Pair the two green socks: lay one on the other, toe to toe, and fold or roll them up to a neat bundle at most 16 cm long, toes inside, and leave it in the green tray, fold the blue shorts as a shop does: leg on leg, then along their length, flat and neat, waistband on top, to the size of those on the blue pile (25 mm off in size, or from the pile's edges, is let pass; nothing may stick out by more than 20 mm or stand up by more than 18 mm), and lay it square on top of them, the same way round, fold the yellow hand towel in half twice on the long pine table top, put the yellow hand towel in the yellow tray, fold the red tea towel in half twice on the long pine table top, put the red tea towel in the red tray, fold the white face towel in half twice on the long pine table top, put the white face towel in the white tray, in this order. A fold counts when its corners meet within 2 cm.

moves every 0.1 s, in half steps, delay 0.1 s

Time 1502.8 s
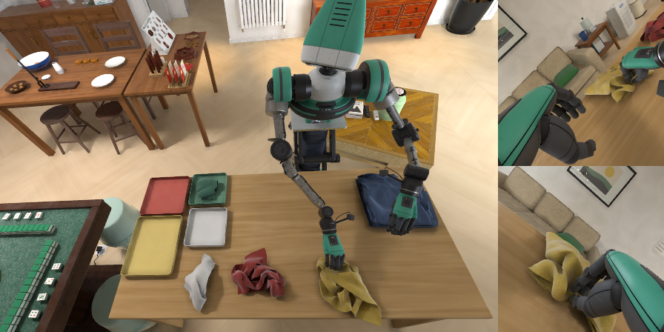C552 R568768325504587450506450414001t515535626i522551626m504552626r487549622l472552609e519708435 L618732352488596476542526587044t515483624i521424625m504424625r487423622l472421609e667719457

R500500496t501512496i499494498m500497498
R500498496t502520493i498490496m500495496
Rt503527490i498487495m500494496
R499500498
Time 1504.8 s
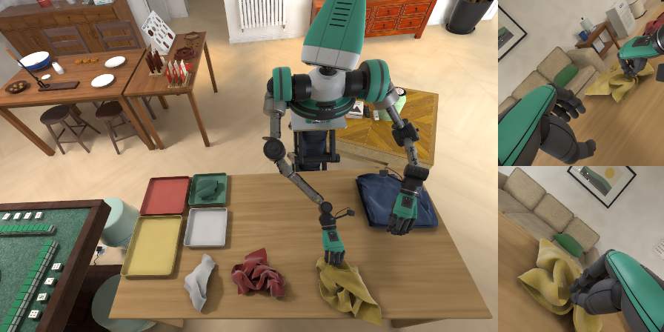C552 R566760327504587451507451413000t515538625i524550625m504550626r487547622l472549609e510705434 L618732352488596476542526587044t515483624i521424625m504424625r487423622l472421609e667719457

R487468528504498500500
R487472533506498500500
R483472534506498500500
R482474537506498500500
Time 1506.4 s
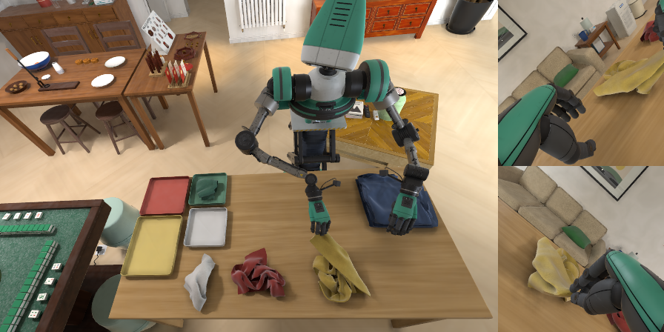C552 R555745353505593463512462408000t515538625i524549625m504550626r487547622l472549609e480699443 L618732352488596476542526587044t515483624i521424625m504424625r487423622l472421609e667719457

hold
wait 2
R498500505 L498498505502500499500
R496500512502500499500 L496496512
R492500524504498500500e484490508 L494492524501500497500
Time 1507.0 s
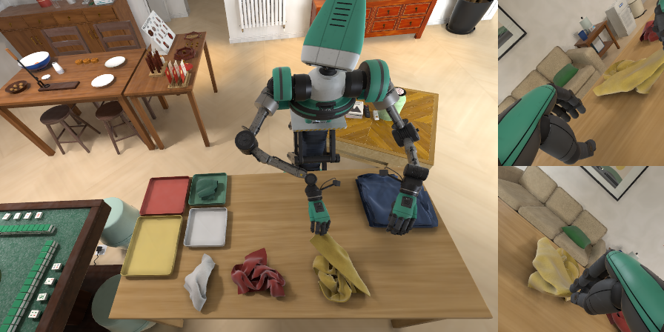C552 R555745354505593463512463408000t515538625i524549625m504550626r487547622l472549609e480699443 L618732353489597477542526587044t515483624i521424625m504424625r487423622l472421609e668719457

R485500535505498502500e476488511 L492490535
R483500545507498502500 L487486545504500499500
R479502553509498501500 L487488550506500498500
R478500555509498501500 L487486545
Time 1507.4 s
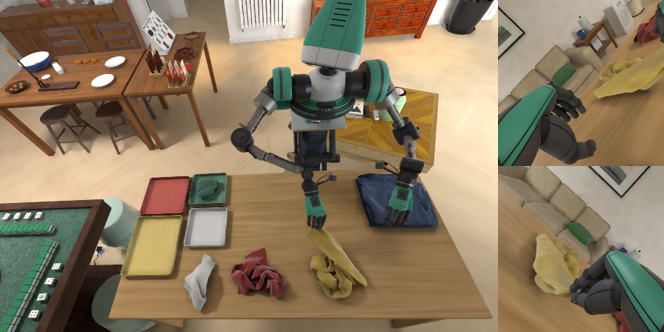C552 R552745362505594467513467407000t515538625i524549625m504550626r487547622l472549609e475697446 L616730361490597478542524587044t515483624i521424625m504424625r487423622l472421609e670719460

R478502555509498501500 L488488541504500499500
R478504555509498501500 L490490531
R478506555507498502500 L493494522504500499500
R480506555507498502500e470486528 L498496511
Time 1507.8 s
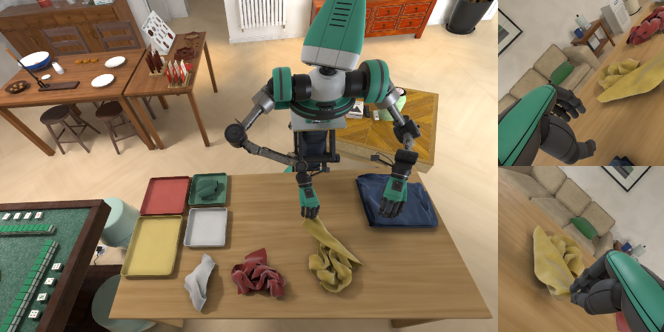C552 R547746374505596473515472405000t515538625i524549625m504550626r487547622l472549609e468696452 L614728369491598480542522588044t515483624i521424625m504424625r487423622l472421609e672720463

R480506555507498502500e472484528
R479504553507498502500e471486530 L501498502
R478508555507498502500e472488534
R478508555507498502500e474488533
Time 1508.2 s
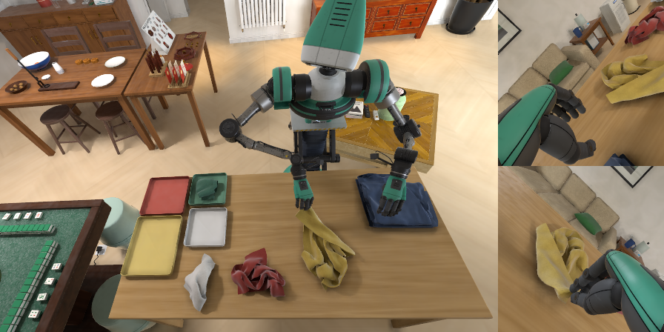C552 R543747386504597477516476404000t515538625i524549625m504550626r487547622l472549609e462693458 L614728370491598481542521588044t515483624i521424625m504424625r487423622l472421609e672719464

R480508555506498500500e475488535
R480512555504496500500e477490534
R482512554504496500500e478488534
R484510549504498500500e483490530 L500500500
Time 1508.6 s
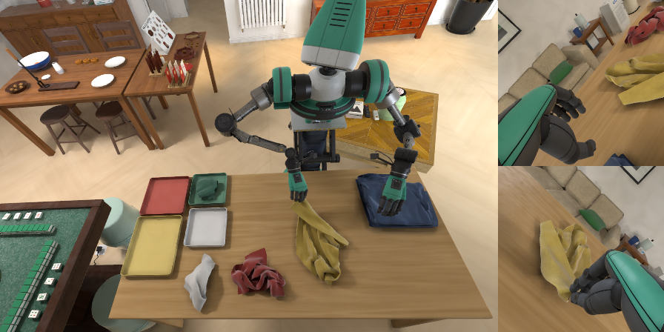C552 R538749398504598480518480404000t515538625i524549625m504550626r487547622l472549609e456691466 L614728370491598481542521588044t515483624i521424625m504424625r487423622l472421609e672719463

R487506539504500500500e488490526
R491506527
R496504517
hold
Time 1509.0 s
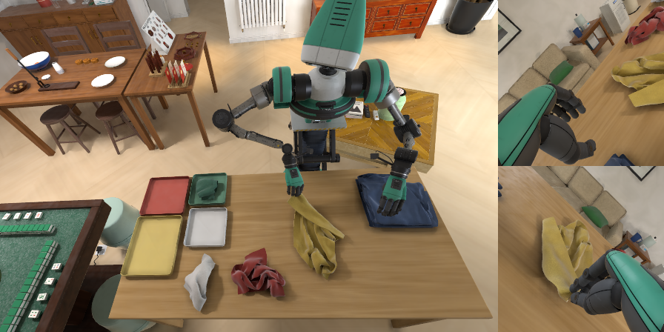C552 R536751405504598483519482403000t515538625i524549625m504550626r487547622l472549609e453689472 L614727370491598481542521588044t515483624i521424625m504424625r487423622l472421609e672719464

R499500503
hold
hold
hold
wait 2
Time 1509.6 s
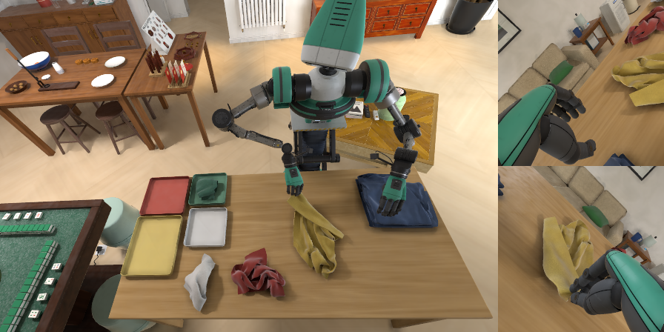C552 R536751406504598483519482403000t515538625i524549625m504550626r487547622l472549609e453688472 L614728370491598481542521588044t515483624i521424625m504424625r487423622l472421609e672719464

L490504497t500496500i500503500m500504500r500504500l500503500
L480510492502500499500i500502500m500501500l500504500
L462520484504498499500t501486497i500507499m500503499
L447530477504498499500t500499500i499500500m500500501
L434540473506498498500t501491499i500505500m500504500
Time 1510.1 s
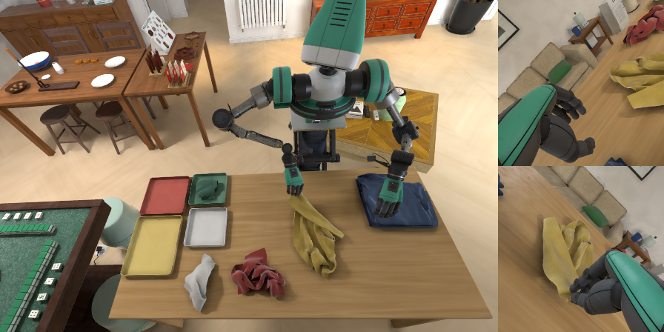C552 R536751406504598483519482403000t515538625i524549625m504550626r487547622l472549609e453688472 L610730368492598483542519589037t515478624i521427625m504426625r487426622l472425609e669720461

L427546470507496497500t500505502i500499501m500501501
R500500500500498500500 L427548472507496495500t500504501m500501500
L433548474507496495500
L442550477507496497500
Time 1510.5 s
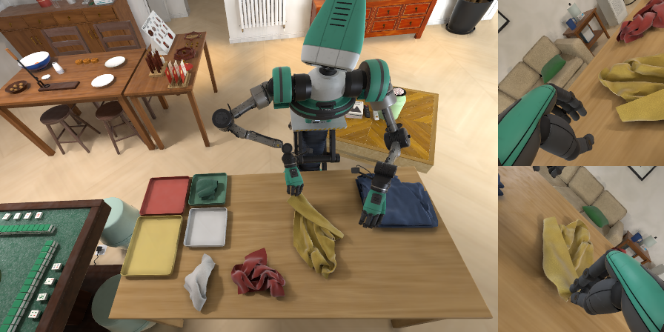C552 R536751406504598483519482403000t515538625i524549625m504550626r487547622l472549609e453688472 L595740362495599488540513590033t515476624i521428625m504428625r487427622l472425609e656723453

L450550480507496497500t500501500
L455550483509496497500
L458552484509496495500
L465550487509496495500
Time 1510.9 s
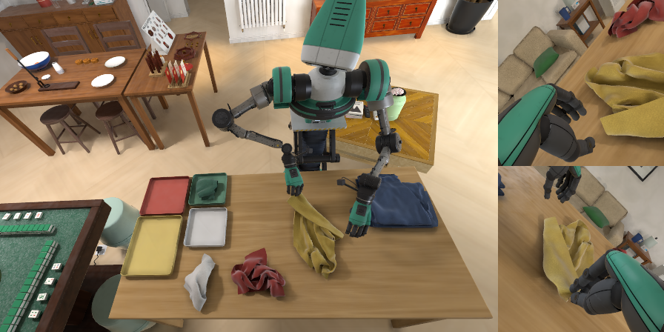C552 R536751406504598483519482404000t515538625i524549625m504550626r487547622l472549609e453688472 L584750358497600495538506592036t515479625i521428626m504428625r487427622l472425609e645723448

L475548490507496497500e477492485
L485540495e498490488
L495534498500498500500e503496497
L500530500
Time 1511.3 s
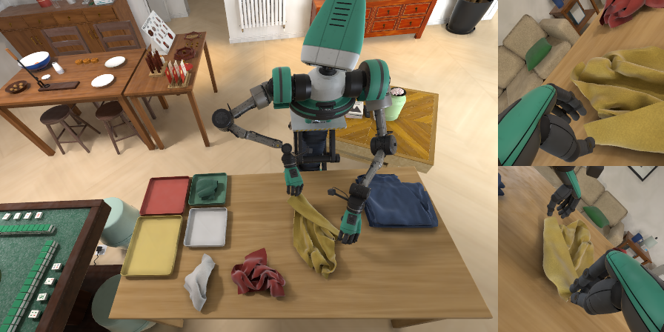C552 R536751406504598483519482403000t515538625i524549625m504550626r487547622l472549609e453688473 L578761356500600500536500593036t515479625i521428626m504428625r487427622l472425609e639721445

L499528503
L498522501
L498514501
L501510502
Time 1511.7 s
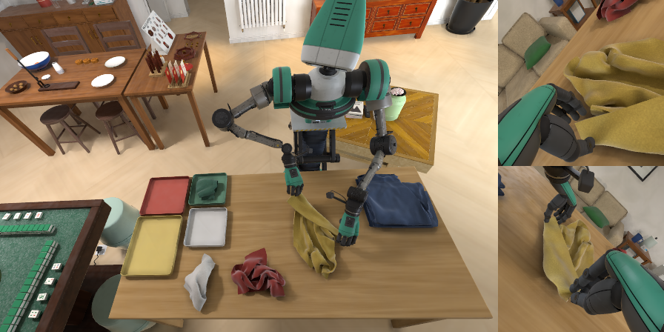C552 R536751406504598483519482404000t515538625i524549625m504550626r487547622l472549609e453688473 L578767356500600500535500593036t515479625i521428626m504428625r487427622l472425609e639722445

hold
L500502500
hold
hold
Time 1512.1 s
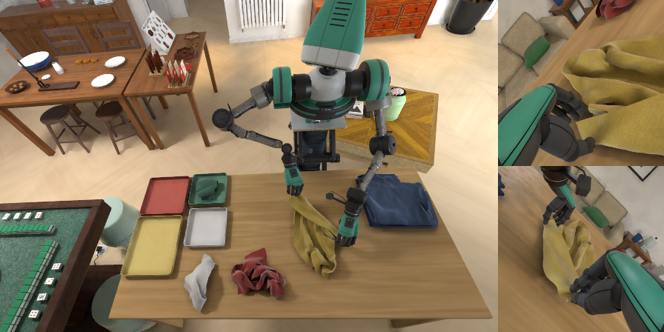C552 R536751406504598483519482404000t515538625i524549625m504550626r487547622l472549609e453688473 L578768356500600500535500594036t515479625i521428626m504428625r487427622l472425609e639722446

hold
Lt500494500i500506500m500505500r500505500l500505500
hold
Li500506500m500505500r500505500l500505500
Lt500495500i500506500m500506500r500505500l500505500
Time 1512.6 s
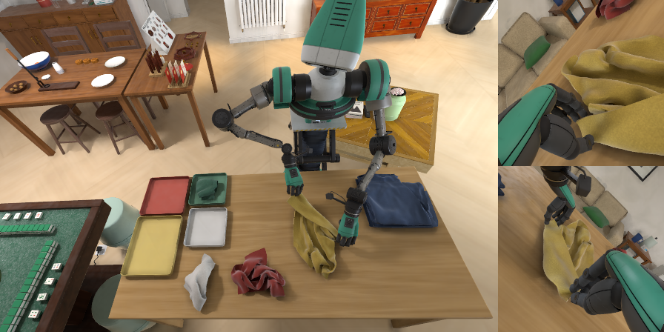C552 R536751406504598483519482404000t515538625i524549625m504550626r487547622l472549609e453688473 L577768356500600500535500593027t515474625i521433626m504432626r487431622l472429609e638722446

Lt500495500i500506500m500505500r500505500l500505500
Li500506500m500506500r500505500l500506500
Lt500495500i500506500m500506500r500505500l500506500
Lt500495500i500506500m500506500r500505500l500506500
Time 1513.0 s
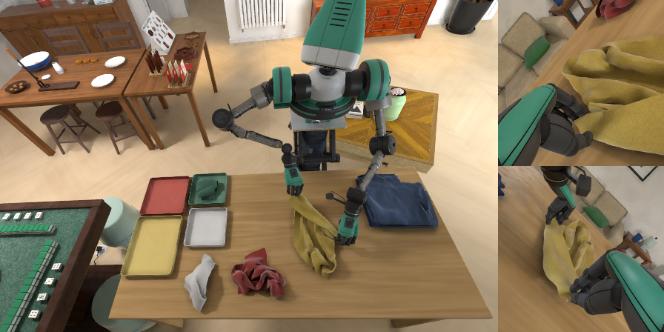C552 R536751406504598483519482404000t515538625i524549625m504550626r487547622l472549609e453688473 L577768356500600500535500593016t515469625i521439626m504438626r487437622l472435609e639722446

Lt500495500i500507500m500506500r500505500l501506500
Lt500495500i500507500m500506500r500505500l501506500
Lt500495499i500507499m500506499r500505500l500506500
Lt500494499i500508498m500506499r500505500l500506500
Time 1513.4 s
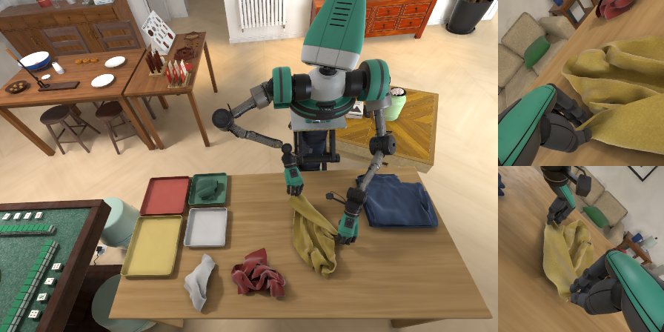C552 R536751406504598483519482404000t515538625i524549625m504550626r487547622l472549609e453688473 L578768356500600500535500594003t515464625i521446626m504446626r487443622l473443610e639722446

Lt500494499m500506499r500506500l500506500
Lt500499500r500506500l500506500
Lt500494498m500502499r500506500
Lt501486496i499509497m500504498
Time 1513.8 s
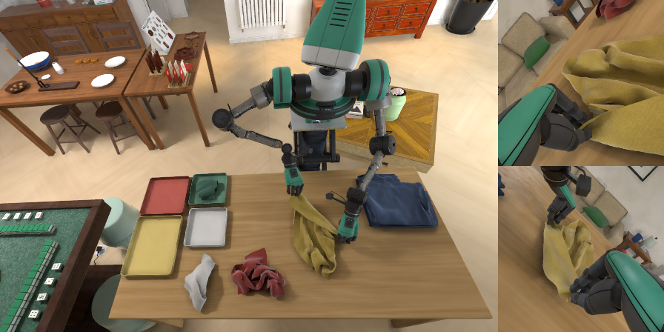C552 R536751406504598483519482404000t515538625i524549625m504550626r487547622l472549609e453688473 L578768356500600500535500594001t515465625i522449626m504449626r487450622l472450610e639722446

Lt502478492i498512495m500505497
Lt502476491i498513495m501506497
Lt502476491
hold
R498502501 L501498504
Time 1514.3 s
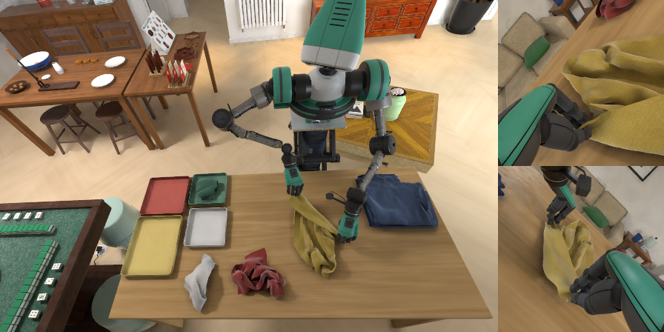C552 R536751406504598483519482404000t515538625i524549625m504550626r487547622l472549609e453688473 L578768356500600500535500594000t515463625i522450626m504449626r487453622l472452610e639722446

R498506501503500501500 L502496506m500507497
R496516501 L506492511i497513494
R494524502504500500500 L507488514
R491534505507500502500 L508484521
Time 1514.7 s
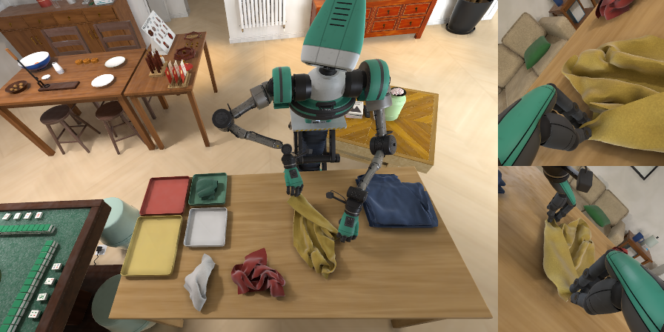C552 R535753406503599484520484403000t515538625i524549625m504550626r487547622l472549609e453689472 L578767357500600500535500593000t515463625i521450626m504449626r487453622l472452610e640723446

R489540506509500501500 L509480524i501514494
R488542507509500501500 L512480526
R489542506507500502500 L513480523
R491538505507500502500 L512482521
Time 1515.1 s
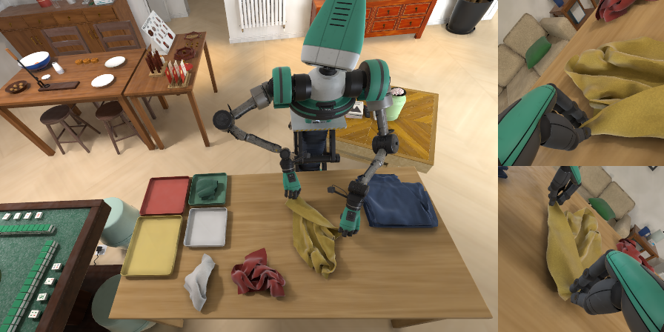C552 R533761407503599490520489403000t515538625i524549625m504550626r487547622l472549609e453690473 L580764362500600499535501593000t516462625i522449626m504449626r487453622l472452610e644724449

R491532505507500502500 L508486521
R493522503 L506490515
R496514501503500501500 L503492507
Ri496488495 L501496504
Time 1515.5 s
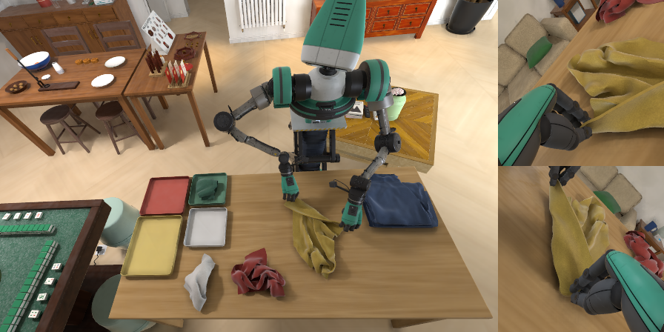C552 R531768408502600494520494402000t515538625i524549625m504550626r487547622l472549609e454692473 L582760366500600499535501594000t517462625i524450626m504449626r487453622l472452610e647725451

hold
hold
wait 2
Rt503516494i499494498m500500499r499506501l499505501
Rt502497498i500510501m500513500r500514501l498513502
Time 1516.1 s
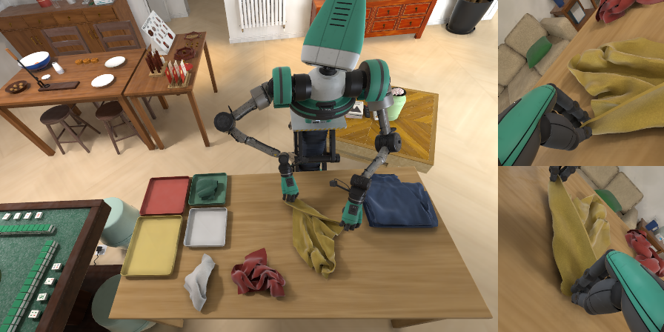C552 R531769408501600495520495402000t514538625i521550625m504550626r487547622l472549609e454692472 L582760366500600500535500594000t517462625i524450626m504449626r487453622l472452610e648725451

Rt501483499i500521501m500521500r500522501l500525500
Rt501480499i499523499r500522500l501519500
Rt500482501i499519498m500514500r501514499
Rt500492500i500510498r500508499l501507499
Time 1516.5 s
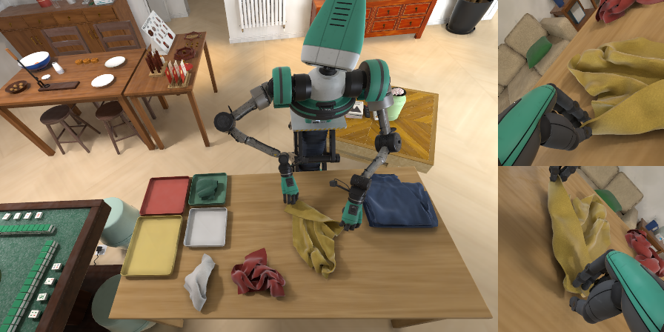C552 R531769408501600495520495402025t515527624i521565627m504568626r487567623l471570610e454692472 L582760366500600500535500593000t517462625i524450626m504449626r487453622l472452610e648725451

R500500500i500503500
Rr500502500
hold
hold
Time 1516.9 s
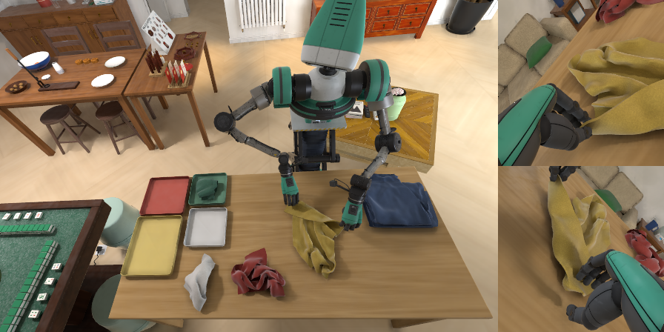C552 R531769408501600495520495402041t515519624i521575626m504575626r488575622l472577609e454692472 L582760366500600500535500593000t517462625i524450626m504449626r487453622l472452610e648725451

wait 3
R498494501
R495486498500502500500
R490474495500504500500
R486464492500504500500
